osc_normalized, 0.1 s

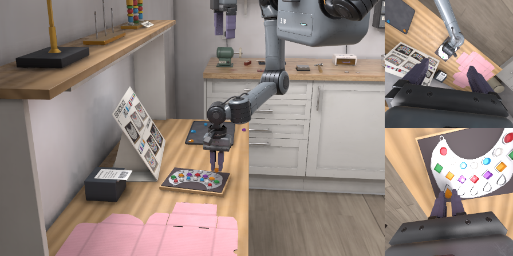R 339 -54 56, 1 0 -100, 85 -53 1, 17. L 316 -56 539, 0 0 -100, 0 100 0, 94. Base. Camera 856 1317 709, -28 -90 -32, -95 30 -1

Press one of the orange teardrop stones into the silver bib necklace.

[0.005, 0.000, -0.006, 0.000, 0.000, 0.000, 1.00, 0.000, 0.000, 0.000, 0.000, 0.000, 0.000, -1.00, 0.000, 0.000, 0.000]
